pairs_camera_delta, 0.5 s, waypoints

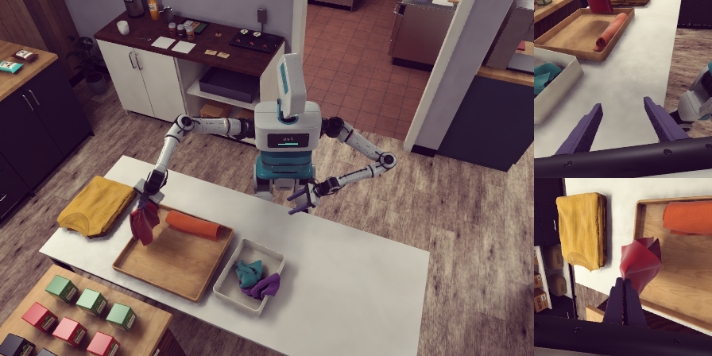R -590 134 1735, -49 50 71, 78 62 10, 3. L 123 146 1942, -76 45 46, -6 -77 64, 77. Base. Camera 1721, -1 -64 -77

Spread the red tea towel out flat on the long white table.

R: position x=-21 y=+28 z=+8 rotation rx=+0.3 ry=-1.8 rz=-0.3 grip=-3 | L: position x=+0 y=+0 z=+0 | base forward=+0 left=+0 turn_left=+0.0
